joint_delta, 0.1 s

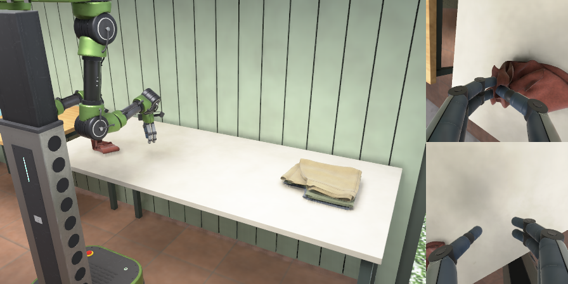R joints 5 -19 119 35 -81 119, 379 -186 136, 0 0 -100, -56 -83 0, 50, tips 0 -34 146, 12 33 147, -12 33 147. L joints -9 -12 108 14 -87 105, 396 202 89, 2 41 -91, 14 -90 -41, 0, tips 0 5 141, 12 -8 145, -12 -8 145. Torso joints 758. Base. Camera -1003 -1319 856, 80 45 -39, 48 -88 -2

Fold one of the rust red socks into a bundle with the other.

R500500500500500500501t500501500i500500500m500500500 L421519475435500565500t500485492i500515493m500515493 B500500500
